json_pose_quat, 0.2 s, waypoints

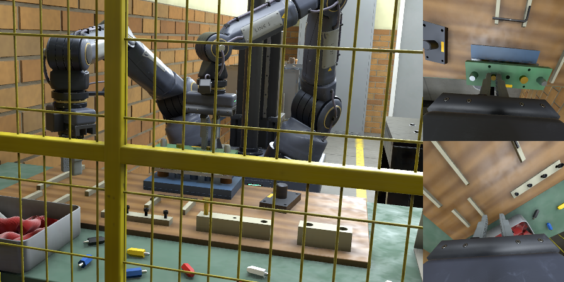R 646 -230 105, 0 0 -100, 49 87 0, 26. L 389 -18 121, 0 -1 -100, 1 -100 1, 10. Base. Camera 1566 296 376, -95 -25 -20, -26 96 4
{"right": {"position": [0.646, -0.230, 0.105], "rotation": [0.002, -0.255, -0.967, -0.002], "gripper": 0.026}, "left": {"position": [0.389, -0.018, 0.121], "rotation": [0.004, 1.000, 0.003, -0.002], "gripper": 0.010}, "base": [0.000, 0.000, 0.000]}

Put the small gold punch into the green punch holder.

{"left": {"position": [0.389, -0.018, 0.120], "gripper": 0.020}}
